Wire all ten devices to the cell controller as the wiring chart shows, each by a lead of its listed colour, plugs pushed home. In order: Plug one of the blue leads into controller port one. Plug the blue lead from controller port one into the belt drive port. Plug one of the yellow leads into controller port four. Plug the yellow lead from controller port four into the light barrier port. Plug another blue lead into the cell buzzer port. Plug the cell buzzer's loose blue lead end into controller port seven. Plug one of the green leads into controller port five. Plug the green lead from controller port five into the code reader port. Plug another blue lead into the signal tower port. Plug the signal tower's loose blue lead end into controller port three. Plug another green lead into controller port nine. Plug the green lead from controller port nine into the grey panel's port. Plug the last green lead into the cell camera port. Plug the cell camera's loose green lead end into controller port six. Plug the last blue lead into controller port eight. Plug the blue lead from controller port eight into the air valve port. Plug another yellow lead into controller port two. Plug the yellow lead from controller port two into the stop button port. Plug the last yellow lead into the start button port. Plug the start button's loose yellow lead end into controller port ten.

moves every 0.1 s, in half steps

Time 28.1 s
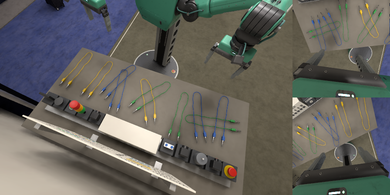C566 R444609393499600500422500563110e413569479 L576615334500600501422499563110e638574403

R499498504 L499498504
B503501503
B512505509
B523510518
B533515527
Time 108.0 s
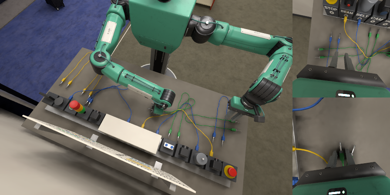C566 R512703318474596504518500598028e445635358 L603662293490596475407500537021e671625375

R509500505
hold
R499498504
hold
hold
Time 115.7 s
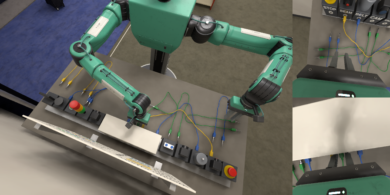C566 R487692290490596474407500536022e423627365 L602662294489596475408499539021e671625375

L433512521501536498500
L406520532500550500500
L388526539500560500500
L379526540500566500500
R501492504 L374526541500568500500
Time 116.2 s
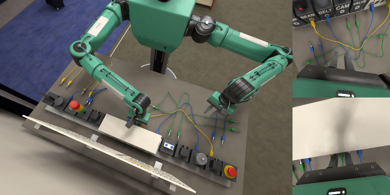C566 R487692291489596474407500537021e423627365 L577668302480596483436500577021e665631362

R500482506 L374526543500568500500
R501466509 L376526543500568500500
R500454513 L376526543500568500500
R493450523500498500500 L376528542500568500500
R479452533500496500500e468470517 L377526540500566500500e398542416
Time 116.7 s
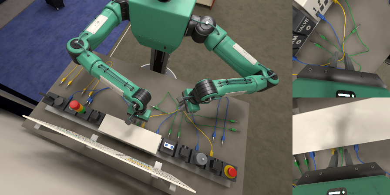C566 R487683293490596474407500536021e421622366 L543676313474597499496500600021e645644338

R455462551500492500500e442474532 L378528542500566500500e389538424
R431472569500488500500e416482549 L385528540498562499500e390536435
R414480582500486500500e401490564 L408532533498550499500e409532455
R408484589502484499500e397494577 L436534524500534500500e437526474
R407484591502482499500e403496583 L469530513500518500500
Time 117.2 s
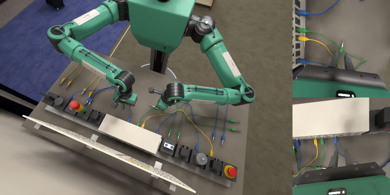C566 R469676311493596473403500525021e398617381 L517685322477597512545499589021e620653323

R407484591502482501500e407500593 L490520505
R407486591502484501500e413500601 L499508502
R408486589502484501500
R405486590502484501500 L499498502
R403486590502484499500
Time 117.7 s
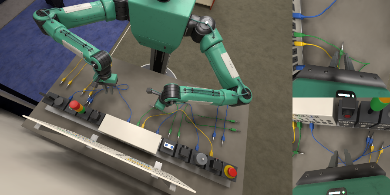C566 R444672336497596472400500510021e374617410 L515688322478597512547500588021e619654323

R403486590502484499500e442510633
R408486589502482501500e454508635
R413486584502484501500e466508632
R423488575502486501500
R443492556502490501500
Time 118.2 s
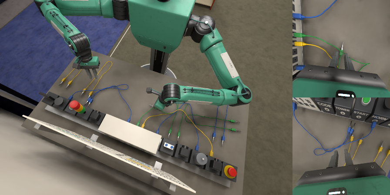C566 R420669358502596473400500495021e363620446 L515688322478597512547500588021e619654323

R464496535502494501500
R485496516
R496498505
hold
hold
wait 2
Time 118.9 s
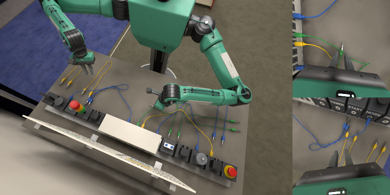C566 R415668363502597474400500492021e362621453 L515688322478597512547500588021e618654323

R502498501 L504500501
hold
hold
R502498501
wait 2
L484504510499500502507
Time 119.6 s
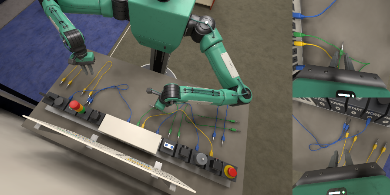C566 R416668362502597474400500492021e362621453 L515688322477597512547500588021e619654323

L466514521
L453530530
L453542531
L475550521500498500500
L500550506
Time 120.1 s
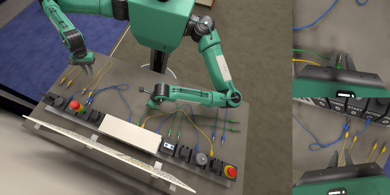C566 R415668362502597474400500492021e362621453 L505698329477597512547500589028e610660322

L521532492
L532512485
L539502481
L544500480
L536504484
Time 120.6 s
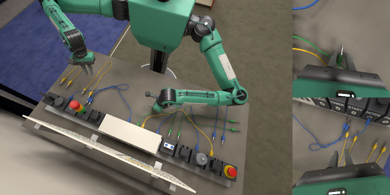C566 R416668362502597474400500492021e362621453 L515702324477597512546500589028e619661325

L522510490
L507512498
L498508501
L497504503
hold
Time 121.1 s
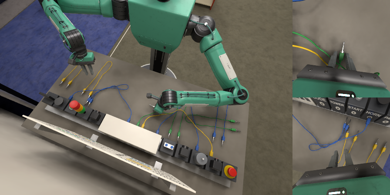C566 R415668362502597474400500492021e362621453 L516704323477597512546500589028e621661326

L501498502
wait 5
L504498501
L506498502
L506498502
hold
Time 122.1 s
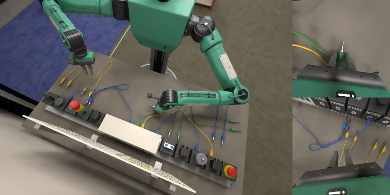C566 R416668362502597474400500492021e362621453 L516704323477597512546500589028e621661327

L504498501
hold
hold
hold
L500500500500500500472
hold
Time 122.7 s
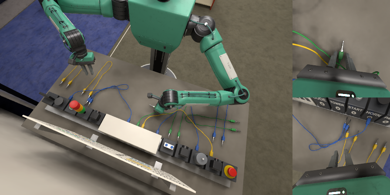C566 R416668362502597474400500492021e362621453 L516704323477597512546500589024e622661327

hold
hold
hold
hold
L501484502
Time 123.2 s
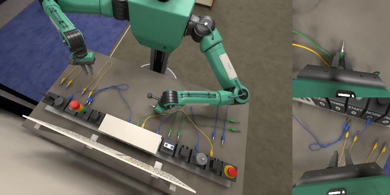C566 R416668362502597474400500492021e362621453 L516704323477597512546500589014e621661327

L503466503
L501440502
L499420502
L484414504500490500500e478462476
L467424505500478500500e458468473
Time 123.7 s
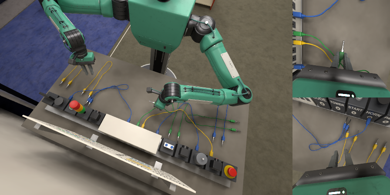C566 R416668362502597474400500492021e362621453 L514686323476597510541500591014e619654323

L439450506500460500500
L414474509502444501500
L396492512500432500500
L388498512500426500500
L383502512499424502500
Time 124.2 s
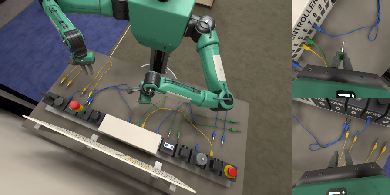C566 R415668362502597474400500492021e362621453 L488681326475597497485499599014e594654315

L384502510499424502500
L386502511499424502500
L386502511499422502500
L388502512499424502500
L390504510498426501500e363492529
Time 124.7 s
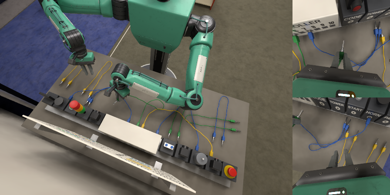C566 R415668362502597474400500492021e362621453 L457682329483597481424500565014e557655317

L403512502498436499500e386490532
L423524491499450502500
L450536478499470502500
L473544473499486502500
L489538476
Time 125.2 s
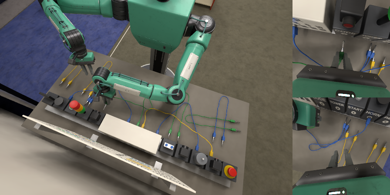C566 R415668362502597474400500492021e362621453 L441691325491597476407500537014e537655324

L495524482
hold
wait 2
R504498501
hold
hold
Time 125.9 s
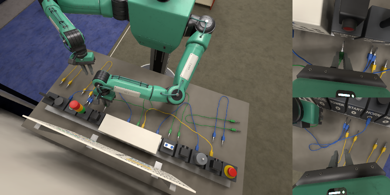C566 R416668362502597474400500492021e362621453 L440693323490597476407500537014e537657324

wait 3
L503500497498498501500
L500500492493498502500
L499498489
L497498489
L496498486
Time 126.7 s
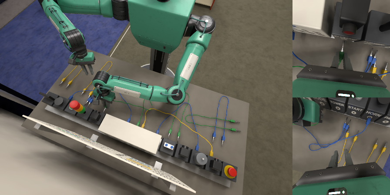C566 R416668362502597474400500492021e362621453 L439694321490596473407500536014e537656324

L496498486
L499496491
hold
hold
L500496494
